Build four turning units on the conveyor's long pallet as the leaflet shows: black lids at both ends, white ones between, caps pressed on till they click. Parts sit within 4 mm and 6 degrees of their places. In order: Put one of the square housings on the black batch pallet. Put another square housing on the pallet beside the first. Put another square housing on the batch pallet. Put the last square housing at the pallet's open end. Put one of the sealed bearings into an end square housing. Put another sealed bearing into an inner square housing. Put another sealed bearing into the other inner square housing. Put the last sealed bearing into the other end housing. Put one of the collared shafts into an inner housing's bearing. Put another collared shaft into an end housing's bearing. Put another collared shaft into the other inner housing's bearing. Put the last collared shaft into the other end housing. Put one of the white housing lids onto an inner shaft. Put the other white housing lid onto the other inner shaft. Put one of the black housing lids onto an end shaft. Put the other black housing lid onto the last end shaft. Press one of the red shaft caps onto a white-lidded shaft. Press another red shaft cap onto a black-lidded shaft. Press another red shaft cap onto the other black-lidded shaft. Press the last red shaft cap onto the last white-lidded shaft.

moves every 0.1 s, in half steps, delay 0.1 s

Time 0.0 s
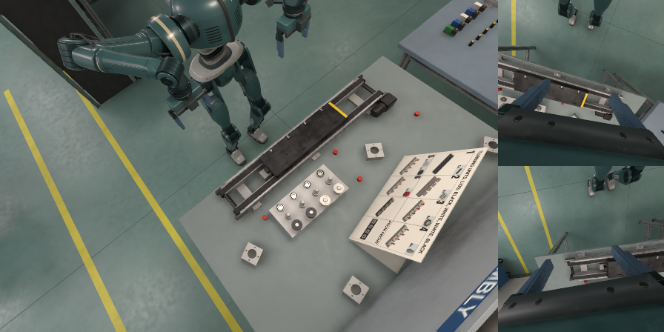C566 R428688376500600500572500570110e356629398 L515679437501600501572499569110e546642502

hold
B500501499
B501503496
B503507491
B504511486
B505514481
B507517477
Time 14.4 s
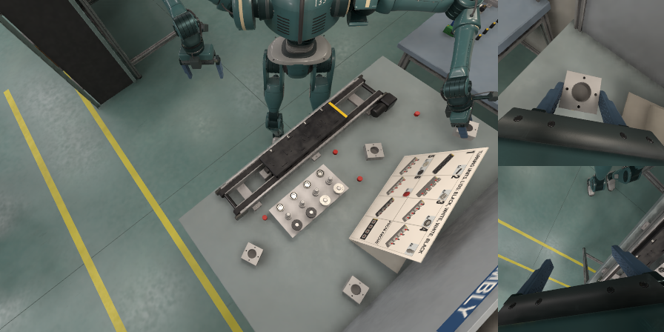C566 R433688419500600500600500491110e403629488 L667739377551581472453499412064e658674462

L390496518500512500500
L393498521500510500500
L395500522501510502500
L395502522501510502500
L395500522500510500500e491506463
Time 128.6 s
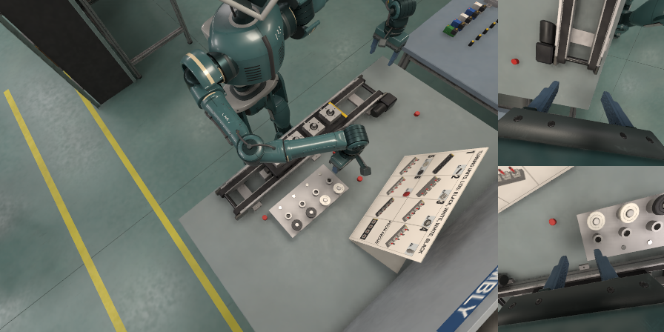C566 R553730336500600500423500436049e478680337 L605721453499600500437499577080e581674524

R495544439
R499542462
R501528478
R499516490
hold
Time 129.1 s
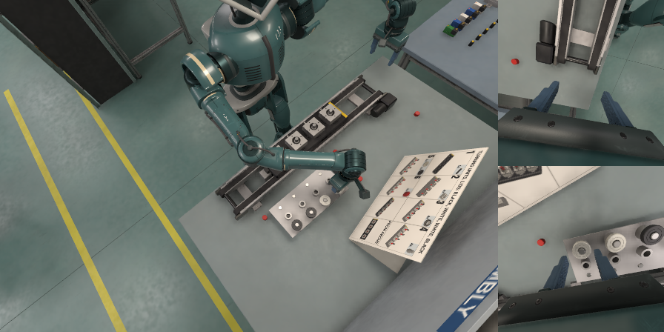C566 R552739326500600500423500436049e478683338 L605721453499600500437499577080e581674524

hold
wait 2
R500514498
R499528496
R498532498
R500524498
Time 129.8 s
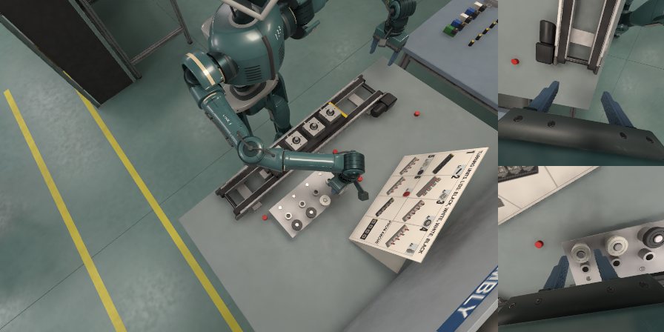C566 R552743325500600500423500436049e478685338 L605721453499600500437499577080e581674524

R500512500
hold
hold
R500500500500500500477
hold
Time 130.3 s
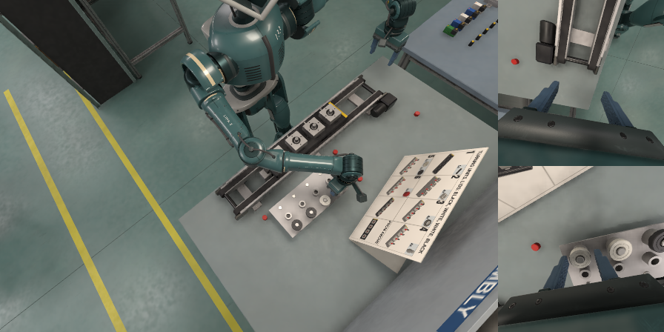C566 R552745325500600500423500436049e478686338 L605721453499600500437499577080e581674524

hold
hold
hold
hold
R500480500
R502456500
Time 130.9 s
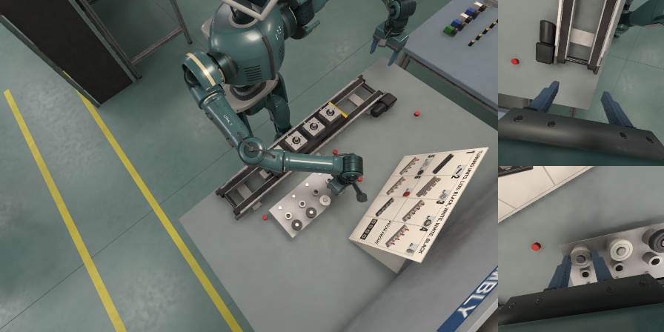C566 R552745325500600500423500436038e478686338 L605721453499600500437499577080e581674524

R502428500
R499416508
R488440547
R477478590
R469500605
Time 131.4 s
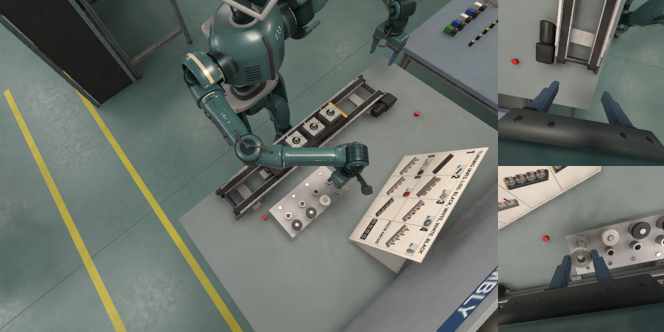C566 R551729332500600499423500436038e475680335 L605721453499600500437499577080e581674524

R469504603
R467504601
R467502601
R467502603
R471504603
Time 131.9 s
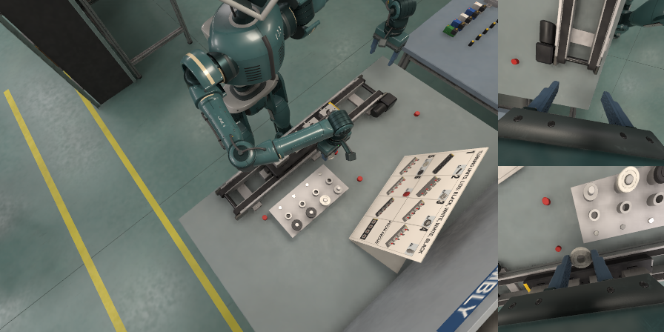C566 R543729359500600499423500436038e472683334 L605721453499600500437499577080e581674524

R475504604
R478502598
R480500584
R481500570
R486502551
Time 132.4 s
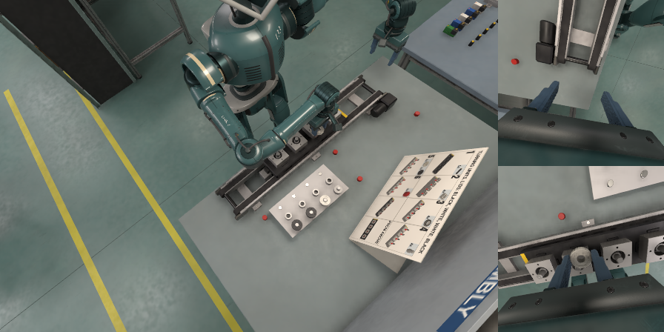C566 R537729384500600499423500436038e478685338 L605721453499600500437499577080e581674524

R490504535
Re506496503
R497500506
R500500500
hold
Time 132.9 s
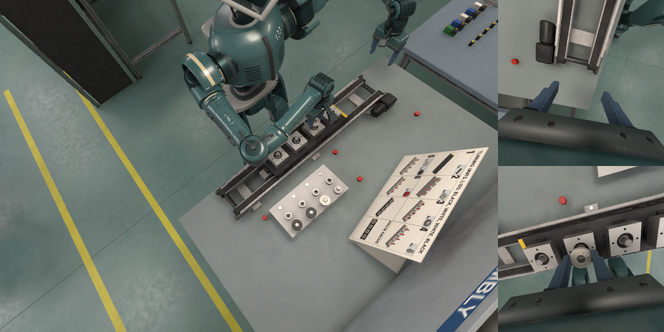C566 R535730390500600500423500436038e480685339 L605721453499600500437499577080e581674524

hold
hold
R500508498
R500516498
R500518498
R500516500498500498500
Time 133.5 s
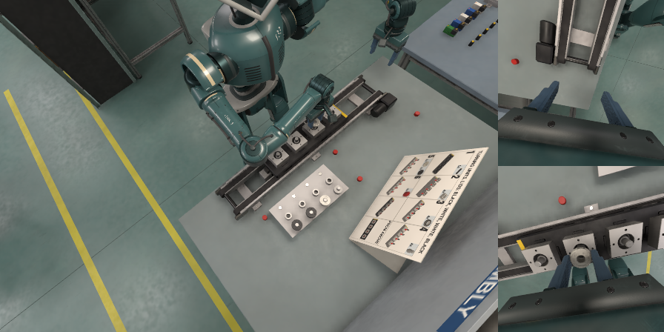C566 R535732390500600500423500436038e479686339 L605721453499600500437499577080e581674524

R500518502493500493500
R500518502489500491500
R500514502491500493500
R500508502495500495500
R498506502
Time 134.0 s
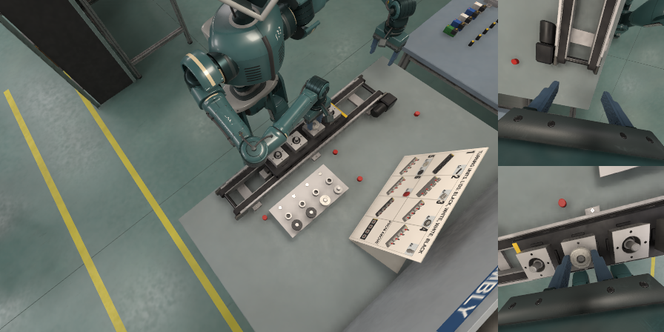C566 R535736390505600493423500436038e479687339 L605721453499600500437499577080e581674524

R498504504502500500500
R498504502507500507500
R500506500513500512500
R500504500511500509500
R500502500
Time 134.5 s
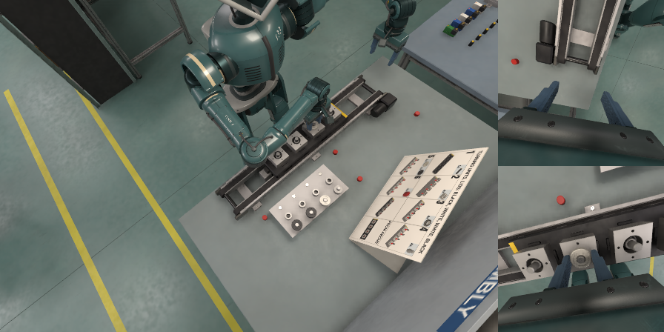C566 R534738390501600499423500436038e479689339 L605721453499600500437499577080e581674524

hold
hold
R500500500500500500514
R500500500500500500511
hold
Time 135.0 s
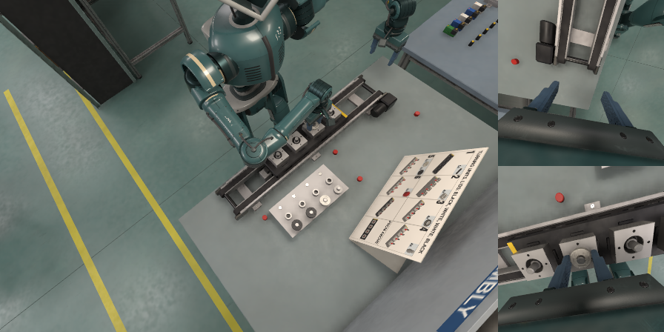C566 R534738390500600500423500436047e479689339 L605721453499600500437499577080e581674524

hold
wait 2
R501480494
R500460484
R504462454
R506476420
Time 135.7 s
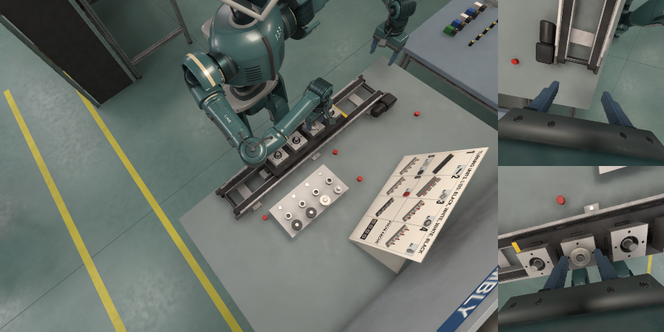C566 R534732388500600500423500436049e477686337 L605721453499600500437499577080e581674524

R507490398
R505498392
R508500388
R510500388
R510500386
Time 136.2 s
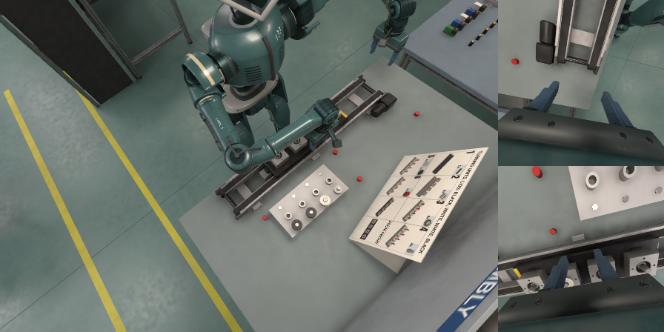C566 R536730360500600500423500436049e466683331 L605721453499600500437499577080e581674524

R508500386
R509498390
R509498390
R509498392
R507500396
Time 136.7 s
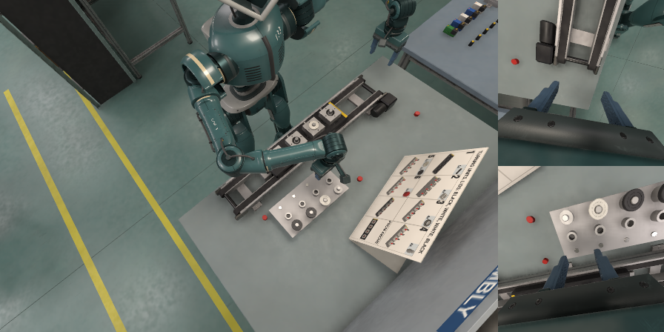C566 R538730330500600500423500436049e464680329 L605721453500600500437499577080e581674524

R503520424
R502540452
R501544476
R501536492
R500520500
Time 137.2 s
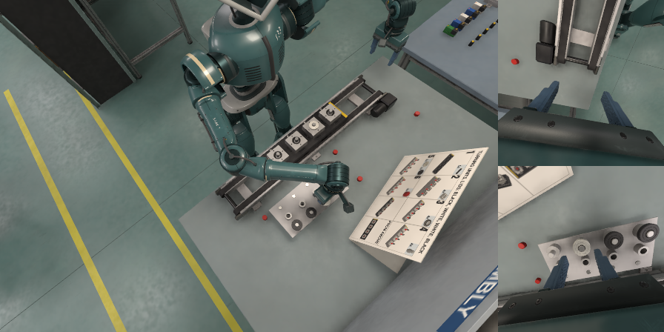C566 R539737315500600500423500436049e465683330 L605721453499600500437499577080e581674524

hold
R500500500
hold
hold
R499514496
R499528494
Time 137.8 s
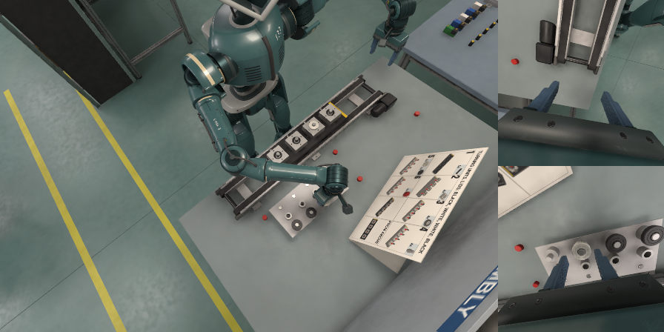C566 R539739315500600500423500436049e465684330 L605721453499600500437499577080e581674524

R499530496
R500522500
R500514502
hold
hold
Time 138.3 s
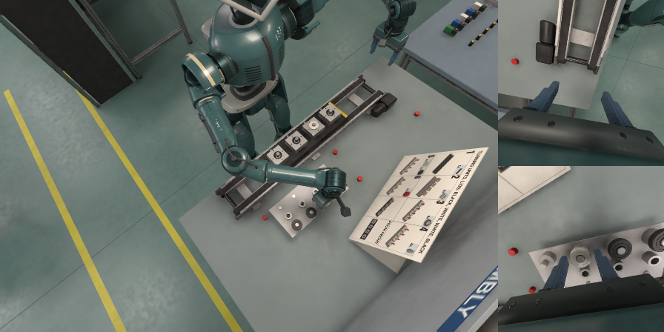C566 R539745314500600500423500436049e465686331 L605721453499600500437499577080e581674524

hold
R500500500500500500477
hold
hold
hold
hold
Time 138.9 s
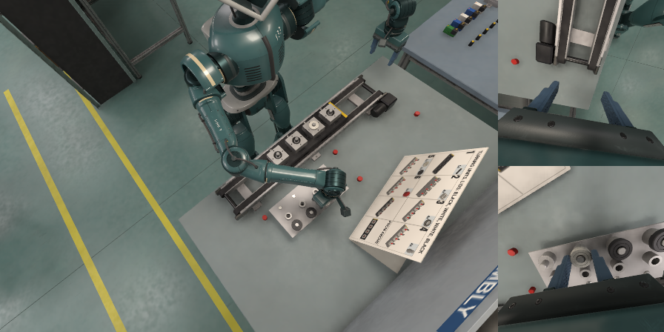C566 R539745314500600500423500436038e465686331 L605721453499600500437499577080e581674524

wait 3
R502480500
R502458500
R504432500
R501422504
R489440537
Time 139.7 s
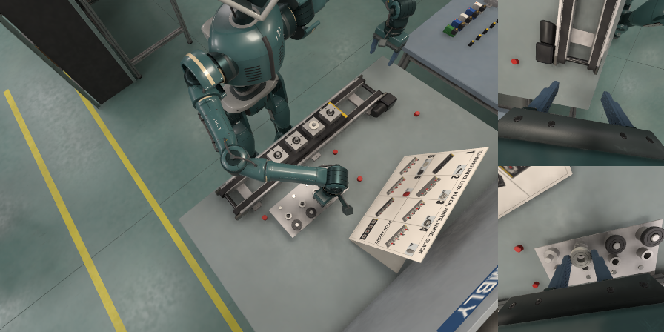C566 R539735314500600500423500436038e466680330 L605721453499600500437499577080e581674524

R473474575
R462496596
R459502600
R464504598
R465504601
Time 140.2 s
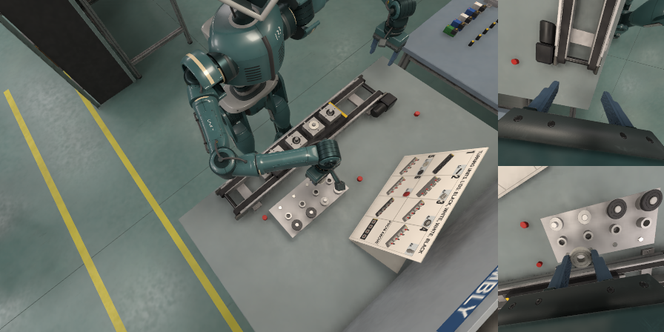C566 R531729335500600499423500436038e456681327 L605721453499600500437499577080e581674524

R464502598
R462502598
R462504596
R462506594
R467504585
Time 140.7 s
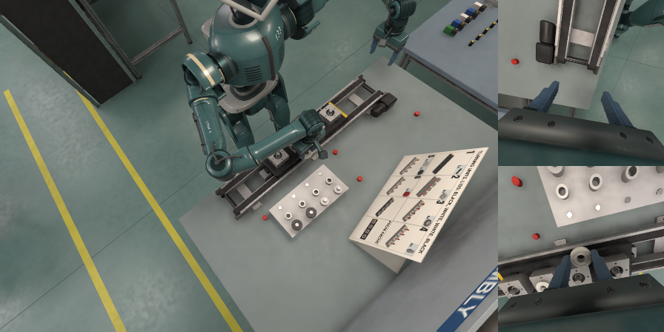C566 R522730361500600499423500436038e455684327 L605721453499600500437499577080e581674524

R473504571
R479504552
R486504533
R494502515
R498502504
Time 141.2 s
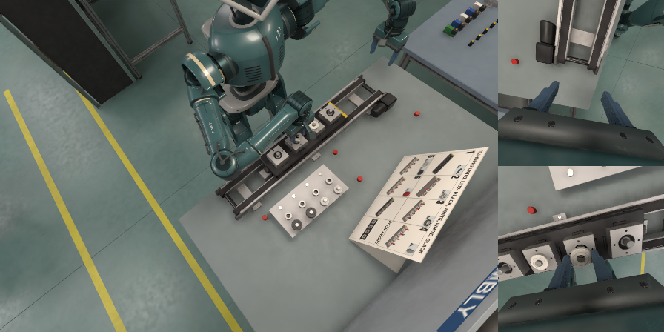C566 R516730375500600500423500436038e458686328 L605721453499600500437499577080e581674524

hold
R500500500
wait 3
R500504498
R502510498
R502514498
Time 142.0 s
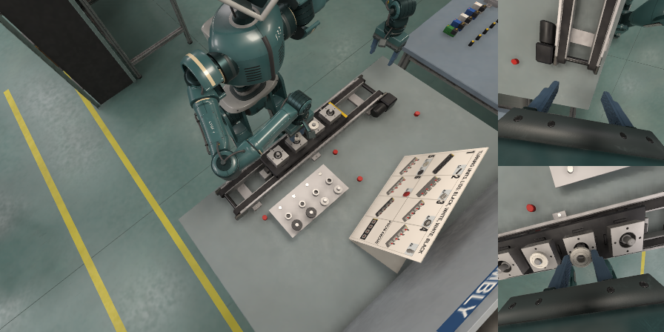C566 R516731375500600500423500436038e458686328 L605721453499600500437499577080e581674524

R502514498498500498500
R500516498493500493500
R500520498489500491500
R500518498491500493500
R498508500495500495500
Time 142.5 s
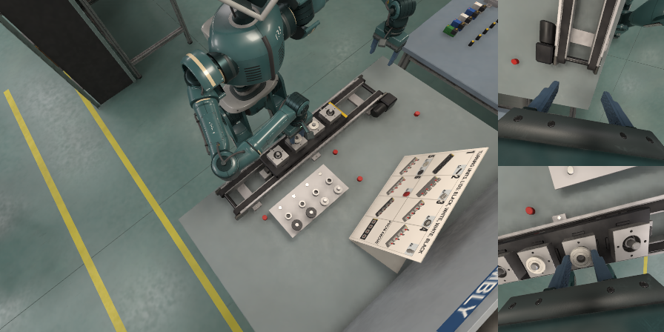C566 R516736375504600494423500436038e457688328 L605721453499600500437499577080e581674524

R498504502
R498504502502500500500
R498506502507500507500
R500508500513500512500
R500504500511500509500
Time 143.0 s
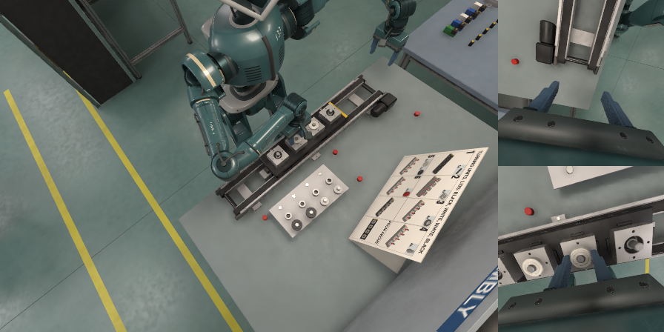C566 R516737375503600496423500436038e457689328 L605721453499600500437499577080e581674524

hold
R500500500
hold
hold
R500500500500500500514
R500500500500500500511
